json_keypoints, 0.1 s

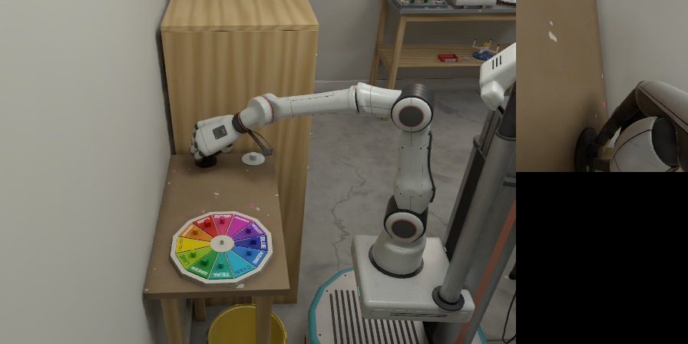R 682 -201 26, 34 -56 -76, 86 51 1, 7, tips 21 46 177, 22 86 178, 9 62 105, -14 57 93, -30 56 84. Camera 457 1069 881, 3 -81 -58, -100 -4 0
{"arm": {"points": [641.9, -134.0, 117.3, 670.5, -208.1, 26.3, 693.8, -194.4, 26.5], "thumb": [21.5, 45.9, 176.9], "index": [21.9, 86.5, 178.3], "middle": [9.1, 62.1, 104.6], "ring": [-14.1, 57.5, 92.8], "little": [-30.3, 55.5, 83.9]}}

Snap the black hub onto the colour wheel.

{"arm": {"points": [641.2, -131.4, 134.4, 673.4, -203.4, 43.4, 690.5, -193.1, 43.5], "thumb": [22.5, 58.0, 173.4], "index": [23.7, 76.0, 175.0], "middle": [9.1, 62.0, 99.6], "ring": [-14.1, 57.5, 89.5], "little": [-29.5, 56.5, 80.7]}}
